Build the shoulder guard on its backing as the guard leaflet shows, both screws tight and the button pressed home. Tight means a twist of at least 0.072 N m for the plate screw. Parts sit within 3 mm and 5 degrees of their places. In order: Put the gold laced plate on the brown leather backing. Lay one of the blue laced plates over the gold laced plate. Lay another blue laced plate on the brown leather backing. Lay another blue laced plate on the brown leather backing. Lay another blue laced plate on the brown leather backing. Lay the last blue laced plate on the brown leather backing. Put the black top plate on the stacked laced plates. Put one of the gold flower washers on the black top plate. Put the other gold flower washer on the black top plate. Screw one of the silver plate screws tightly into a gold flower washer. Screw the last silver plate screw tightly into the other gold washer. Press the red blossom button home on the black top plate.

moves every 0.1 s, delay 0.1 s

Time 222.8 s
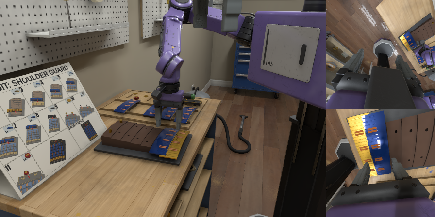C522 R508600461500600498405500530062e520504533 L526512379500600500464500593094e610456381

R520496550501502500500
R519498549
R518500548501502499500
R517502547
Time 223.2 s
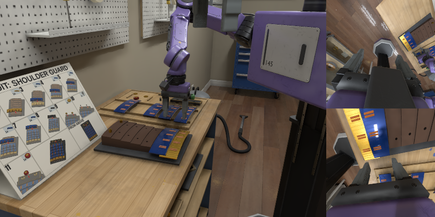C522 R515598478499600499405500533062e529504551 L526512380500600499464500593094e610456381

R517503546
R516504541501501500500
R513505536
R512505531e555575533
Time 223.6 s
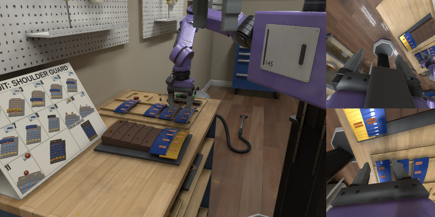C522 R520599495500600499406500534062e543513569 L526512380500600500464500593094e610456381

R513507533e568589525
R516510538501501499500
R516514543502502499500
R512514540502502500500
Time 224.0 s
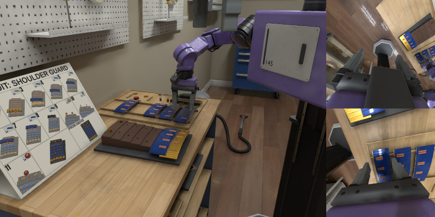C522 R524601506500600498406501534062e566541579 L526512379500600499464500593094e610456381

R508514530
R505513521
R503510512
R501505506
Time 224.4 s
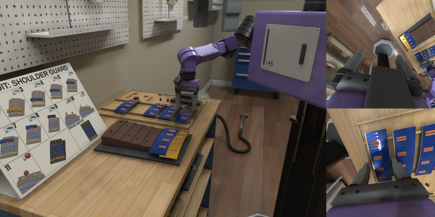C522 R528606517500600499407500536062e583547580 L526512379500600499464500593094e610456381

hold
hold
hold
R500501500
R501503500
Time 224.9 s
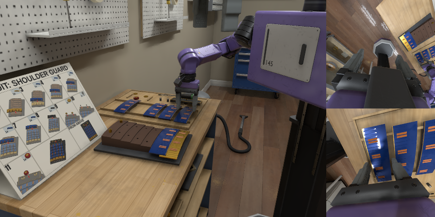C522 R528607519500600499407500536062e585547580 L526512379500600499464500593094e610456381

R501505500
R501506500
R500507500
R500507500
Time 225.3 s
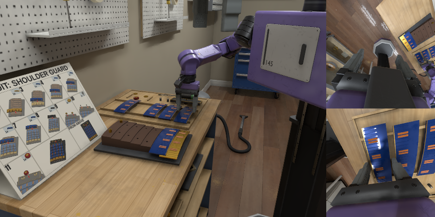C522 R528609519500600499407500536062e585547580 L526512380500600499464500593094e610456381

R500506501
R500505501
hold
R500502500
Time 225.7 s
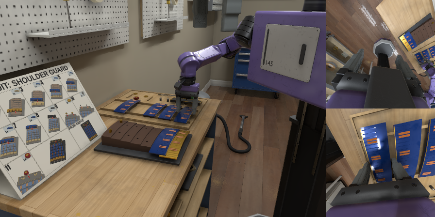C522 R528611519500600499407500536062e585547580 L526512379500600499464500593094e610456381

hold
hold
hold
R500500500500500500482
hold
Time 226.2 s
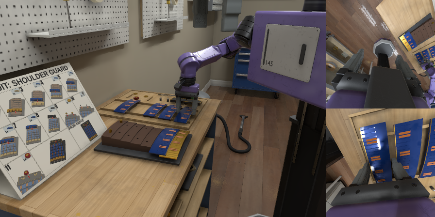C522 R528611519500600499407500536062e585547580 L526512379500600499464500593094e610456381

hold
hold
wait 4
R500490499
R499480497
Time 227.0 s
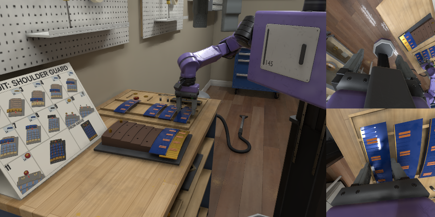C522 R528611519500600499407500536056e585547580 L526512379500600499464500593094e610456381

R498473493
R495473488
R489476477500499499500
R483480468e445484496
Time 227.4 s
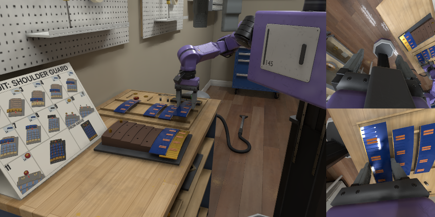C522 R527603516500600499407500536056e582545580 L526512380500600499464500593094e610456381

R481486464499498500500
R482490466499498500500
R484492470e442433486
R482493470500500500500e438409472
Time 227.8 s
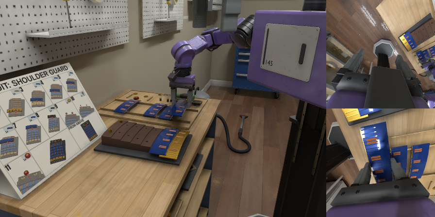C522 R521598504501600500406501533056e562537578 L526512379500600499464501593094e610455381

R479495463
R478498453499499500500
R477500448
R477501450
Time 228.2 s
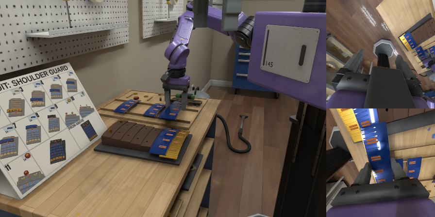C522 R514596491500600501406500533056e540507564 L526512379500600499464501593094e610456381

R477501452498499500500
R478501454498499500500
R478501455498498500500
R479502456
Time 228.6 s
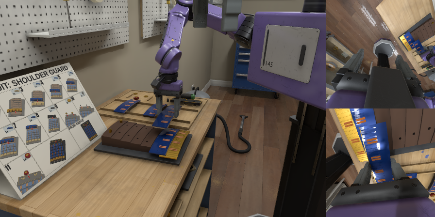C522 R506596474501600500405501532056e527502546 L526512380500600499464501593094e610456381

R479503459
R481507464499499501500
R483512471
R488516478
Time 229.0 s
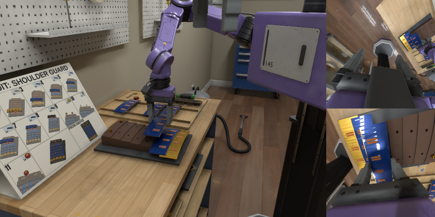C522 R500598460501600500405501531056e520502532 L526512379500600499464500593094e610456381

R491517485
R495513491
hold
R499503499
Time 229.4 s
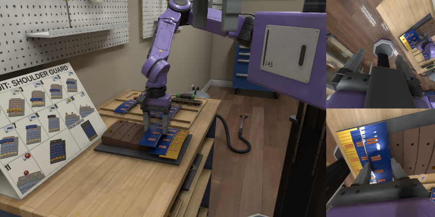C522 R497603455500600499405500530056e517506524 L526512379500600499464500593094e610456381

hold
hold
hold
R500501501
R501502503
